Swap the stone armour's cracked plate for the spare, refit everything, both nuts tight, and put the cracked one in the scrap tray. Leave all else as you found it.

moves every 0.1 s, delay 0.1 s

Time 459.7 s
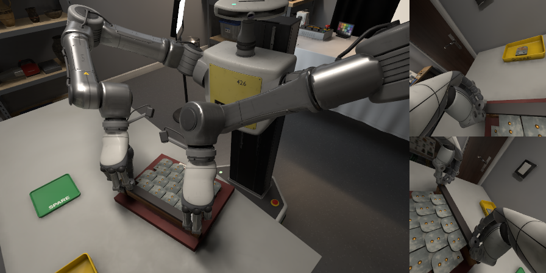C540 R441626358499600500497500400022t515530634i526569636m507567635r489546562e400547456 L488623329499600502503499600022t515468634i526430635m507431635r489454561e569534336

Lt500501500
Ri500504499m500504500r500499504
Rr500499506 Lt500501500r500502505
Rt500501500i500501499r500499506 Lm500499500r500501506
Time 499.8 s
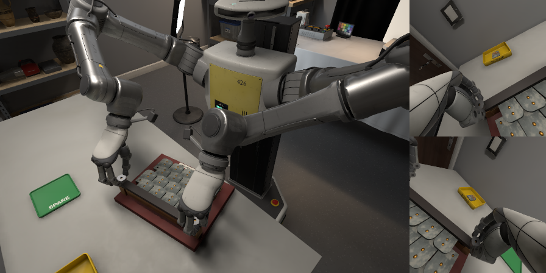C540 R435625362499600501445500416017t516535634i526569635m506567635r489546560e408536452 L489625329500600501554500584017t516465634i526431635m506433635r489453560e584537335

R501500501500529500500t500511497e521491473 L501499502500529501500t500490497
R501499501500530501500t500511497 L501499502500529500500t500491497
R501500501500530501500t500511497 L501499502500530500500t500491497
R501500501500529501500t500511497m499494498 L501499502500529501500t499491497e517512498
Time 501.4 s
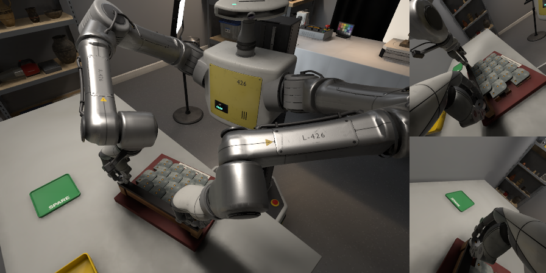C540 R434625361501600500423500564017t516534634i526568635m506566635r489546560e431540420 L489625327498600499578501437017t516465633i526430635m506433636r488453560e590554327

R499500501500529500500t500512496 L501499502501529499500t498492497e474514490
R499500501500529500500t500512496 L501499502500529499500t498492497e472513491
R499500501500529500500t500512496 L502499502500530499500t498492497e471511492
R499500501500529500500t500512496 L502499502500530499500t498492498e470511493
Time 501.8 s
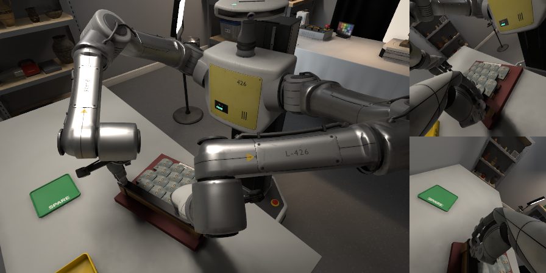C540 R434625362500600500455500589017t516534633i526568635m506566635r489546560e431546416 L488625327498600499546500411017t516465633i526430635m506432636r488453560e580558324

R499500502499529500500t500512497 L502499502500530499500t498492498e469510495
R499500502499529500500t500512497 L502499501500529499500t498492498e469509496
R499500502499530499500t500512497 L502499501500529498500t498491497e468508497
R499500502499530499500t500513497 L502499501499529498500t498491497e469507498
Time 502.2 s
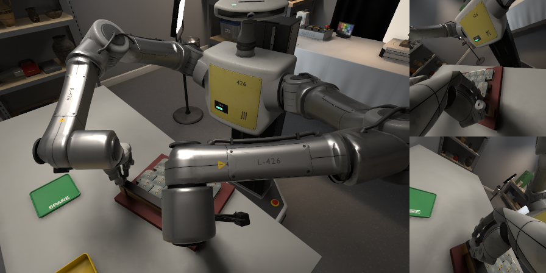C540 R434625362500600499496501600017t516533634i526567635m506565635r489546560e428551415 L488625327497600500506500400017t516465633i526430635m506433636r488453560e570561322

R498501502500529500500t500513497 L501499501499530499500t498491497e470507500
R499501501500529500500t500513496 L502499501499530499500t498492498e471507501
R498501501500529500500t500513496 L502499501499530499500t498491497e472502502
R498501502499529499500t500513496 L501499501499529498500t498491497e473499503
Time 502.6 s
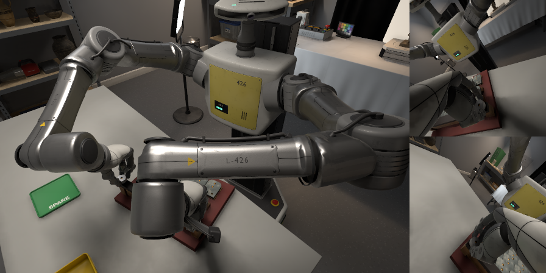C540 R434625362499600500536501593017t516534634i526567635m506566635r489546560e424555417 L488625327497600500464499407017t516466633i526431635m506433635r488453560e560563323

R498500502499530499500t500512496 L501499501499529498500t498491497e475500504
R499501502499530500500t500512496 L501499501499530499500t498491497e478504503
R499501502499530500500t500512496 L501499501499530499500t497490498e481504503
R499500502499529500500t500512497 L501499501499529499500t497490498e481496505
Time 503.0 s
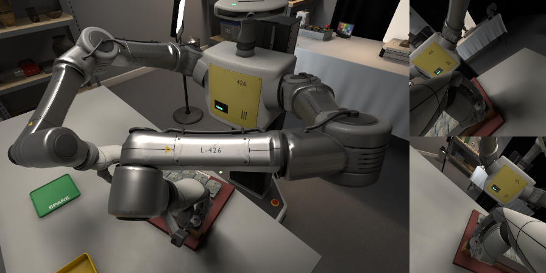C540 R434625362499600499571502570017t516534633i526567635m506566635r489546560e417555423 L487625328497600501429499429017t516466633i526431635m506433635r488453560e552563324

R499501502499528499500t500512497 L501499501499528499500t497490498e482488509
R499501502499520499500t500512497 L501498501499520499500t497490497m500505498e487489508
Rt500512497 L501499501499509499500t497490497e492496504
R499500502500502500500t500512497 Lt497489497
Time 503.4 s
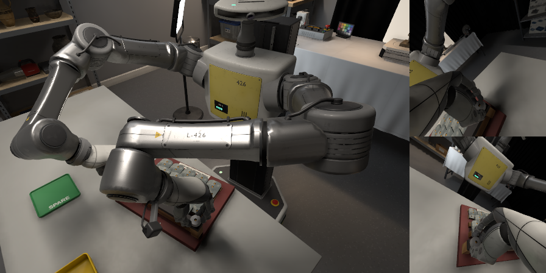C540 R434625362499600499588501548017t516534634i526567635m506566635r489546560e413554428 L487625328498600501413498451017t516466634i526432635m506434635r488453560e548559326

Rt500512496 Lt497490497
Rt500512496 Lt497490497i499506499
Rt500512496 Lt497490497
Rt500512497 Lt497490496
Rt500512497 L501499500t497489496
Rt500512497 Lt497489497
Rt500511497i499496498 Lt497491497i499505498
Rt500505499i499498500m500498500 Lt499496499i500502499m500502499
Rt500499500i500500501m500501500 Lt500500499i500499500m500499500
Ri500501500 Lt500501500
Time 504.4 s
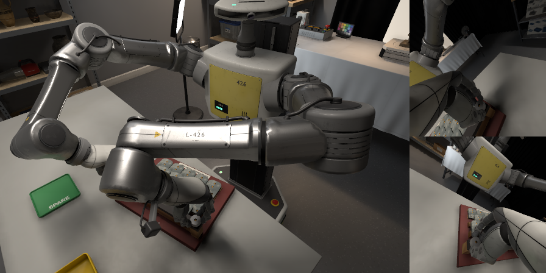C540 R434625362499600499588501547019t516532634i526568636m506567636r489546560e413554428 L487625328498600501413498452020t516467633i526430635m506433635r488453560e548559326

Rt500499500 Li500499500m500499500
Ri500501500m500501500 Lt500501500i500499500m500499500
Rt500498500i500502500m500502500 Lt500502500i500498500m500498500
Rt499495500i500505500m500507500r500499502 Lt499505500i500495500m500494500r500501502
Rt499495500i500505500m501508500r500499506 Li500496500m500493499r500502505
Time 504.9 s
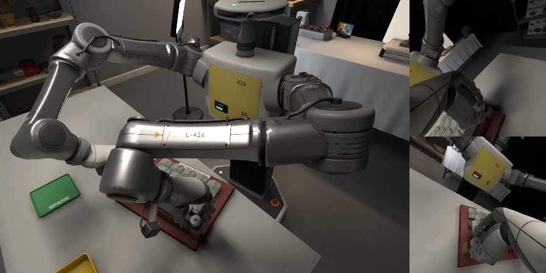C540 R434625363499600499588501548025t515530634i526571635m506571636r489546560e413554428 L488625328498600501413499451025t515470633i526428635m506429635r488453561e548559326

Rr500499507 Lm500495500r500501506
Rm501501500r500499506 Lm501499500r501501506
Rr500499505 Lt500501501r501501505
Rr500499504 Lr501502504
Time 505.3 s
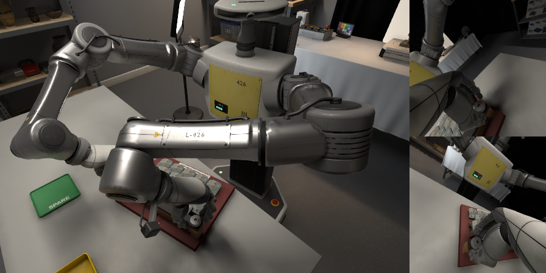C540 R434625363499600499588501548032t515527634i526574636m507576636r489544568e413554428 L488625328498600501413499452032t515473634i526425635m507425635r489455568e548559326

Lr500501503
hold
hold
R501499501500486500500 L501499501500487500500
R501499501500467500500 L501499501500468500500
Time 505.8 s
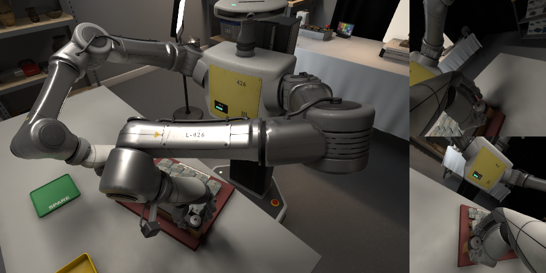C540 R434625363499600499587501549032t515527634i526574636m507575636r489544571e413555427 L488625328498600501413499450032t515474634i526425635m507425635r489456571e549559326

R502500500500455500500 L501499499500455500500e516499496
R503499499500452501500 L502500499501451500500e522496496
R502498501501451501500 L502498500501450500500e528495497
R502498502501451501500 L502498501501451500500e534496498
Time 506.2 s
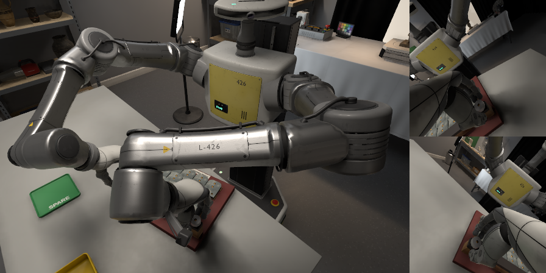C540 R433625362500600498542502591032t515527634i526574636m507575636r489544571e423555418 L488625327499600499459499409032t515474634i526425635m507425635r489456571e558557325

R501499502501451501500 L502498502501451501500e539496498
R501499502501451501500 L501498502501451501500e544501498
R501499502501450501500 L502498502501451501500
R501499502500450501500e511479505 L501499501501451501500
